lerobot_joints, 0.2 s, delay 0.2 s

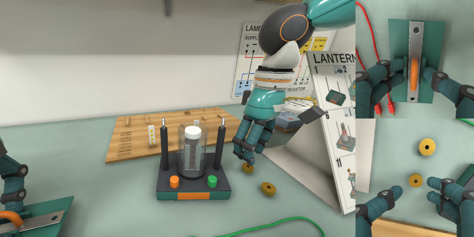R joints 92 72 -101 114 90 -63 -49, 404 -262 877, 0 0 -100, -31 95 0, 34, tips 0 -26 145, 12 25 147, -12 25 146. L joints 84 61 -86 119 -97 73 76, 373 168 873, 0 0 -100, 100 -1 0, 24, tips 0 20 144, 12 -21 146, -12 -21 146. Torso joints 486. Base. Head -16 24. Camera 197 -25 1077, 88 -25 -41, -27 -96 0
{"right_j1.pos": 92.4, "right_j2.pos": 72.3, "right_j3.pos": -101.1, "right_j4.pos": 113.8, "right_j5.pos": 90.3, "right_j6.pos": -62.8, "right_j7.pos": -49.2, "right_grip.pos": 27, "right_thumb_x.pos": 0.0, "right_thumb_y.pos": -26.0, "right_thumb_z.pos": 145.4, "right_index_x.pos": 11.5, "right_index_y.pos": 25.0, "right_index_z.pos": 146.6, "right_middle_x.pos": -11.5, "right_middle_y.pos": 24.8, "right_middle_z.pos": 146.4, "left_j1.pos": 83.6, "left_j2.pos": 60.8, "left_j3.pos": -86.4, "left_j4.pos": 119.1, "left_j5.pos": -97.2, "left_j6.pos": 73.2, "left_j7.pos": 76.2, "left_grip.pos": 19, "left_thumb_x.pos": 0.0, "left_thumb_y.pos": 20.0, "left_thumb_z.pos": 144.0, "left_index_x.pos": 11.5, "left_index_y.pos": -21.3, "left_index_z.pos": 145.6, "left_middle_x.pos": -11.5, "left_middle_y.pos": -21.3, "left_middle_z.pos": 145.6, "t1.pos": 485.8, "forward.pos": 0.0, "left.pos": 0.0, "turn_left.pos": 0.0, "pan.pos": -15.9, "tilt.pos": 24.0}

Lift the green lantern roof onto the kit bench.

{"right_j1.pos": 92.3, "right_j2.pos": 72.3, "right_j3.pos": -101.2, "right_j4.pos": 113.8, "right_j5.pos": 90.3, "right_j6.pos": -62.8, "right_j7.pos": -49.3, "right_grip.pos": 27, "right_thumb_x.pos": 0.0, "right_thumb_y.pos": -25.3, "right_thumb_z.pos": 145.3, "right_index_x.pos": 11.5, "right_index_y.pos": 24.3, "right_index_z.pos": 146.2, "right_middle_x.pos": -11.5, "right_middle_y.pos": 24.4, "right_middle_z.pos": 146.3, "left_j1.pos": 80.2, "left_j2.pos": 58.7, "left_j3.pos": -88.1, "left_j4.pos": 117.0, "left_j5.pos": -101.5, "left_j6.pos": 70.9, "left_j7.pos": 76.4, "left_grip.pos": 7, "left_thumb_x.pos": 0.0, "left_thumb_y.pos": -0.2, "left_thumb_z.pos": 135.2, "left_index_x.pos": 11.5, "left_index_y.pos": -5.7, "left_index_z.pos": 140.4, "left_middle_x.pos": -11.5, "left_middle_y.pos": -5.7, "left_middle_z.pos": 140.5, "t1.pos": 486.1, "forward.pos": 0.0, "left.pos": 0.0, "turn_left.pos": 0.0, "pan.pos": -15.9, "tilt.pos": 24.0}
